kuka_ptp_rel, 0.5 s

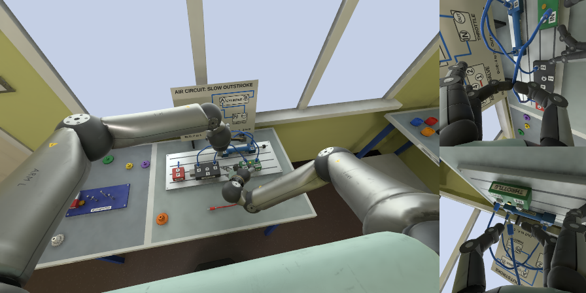R joints 54 27 -124 92 60 -91 -40, 544 -208 121, 71 -44 -56, 21 88 -43, 29, tips 0 -24 145, 23 94 136, 0 22 147, -23 100 131. L joints 79 2 -98 80 -61 -39 145, 613 -110 246, 54 -14 -83, -80 22 -56, 0, tips 0 11 129, 23 -82 143, 0 -7 131, -23 -82 143. Torso joints 925. Base. Camera 130 -15 845, 61 -11 -79, -18 -98 0

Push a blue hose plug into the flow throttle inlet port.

L: PTP_REL {A1 0.02, A2 0.02, A3 0.07, A4 0.13, A5 -0.15, A6 -0.05, A7 0.13}
